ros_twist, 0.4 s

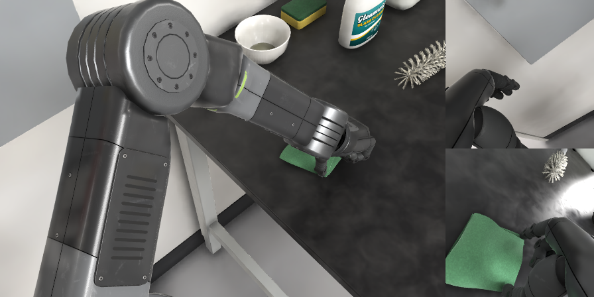R 171 -748 916, 0 3 -100, 9 -100 -3, 42, tips 15 17 124, 21 104 125, 6 43 74, -10 40 66, -21 39 60. L 364 -64 1105, 0 0 -100, -100 0 0, 96, tips 15 12 123, 21 -106 124, 4 -106 125, -13 -107 122, -28 -104 102. Camera -96 -331 1605, 49 -33 -80, -64 -77 -7

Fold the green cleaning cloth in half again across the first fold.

right_twist: {linear: {x: -0.012, y: 0.011, z: 0.070}, angular: {x: 0.02, y: 0.01, z: 0.07}}
right_gripper: {position: 0.041}
right_thumb: {thumb_x: 0.000, thumb_y: 0.000, thumb_z: 0.000}
right_index: {index_x: 0.000, index_y: 0.000, index_z: 0.000}
right_middle: {middle_x: 0.000, middle_y: 0.000, middle_z: 0.000}
right_ring: {ring_x: 0.000, ring_y: 0.000, ring_z: 0.000}
right_little: {little_x: 0.000, little_y: 0.000, little_z: 0.000}
left_twist: {linear: {x: 0.000, y: -0.001, z: 0.000}, angular: {x: 0.00, y: 0.00, z: 0.00}}
left_gripper: {position: 0.096}
left_thumb: {thumb_x: 0.000, thumb_y: 0.000, thumb_z: 0.000}
left_index: {index_x: 0.000, index_y: 0.000, index_z: 0.000}
left_middle: {middle_x: 0.000, middle_y: 0.000, middle_z: 0.000}
left_ring: {ring_x: 0.000, ring_y: 0.000, ring_z: 0.000}
left_little: {little_x: 0.000, little_y: 0.000, little_z: 0.000}
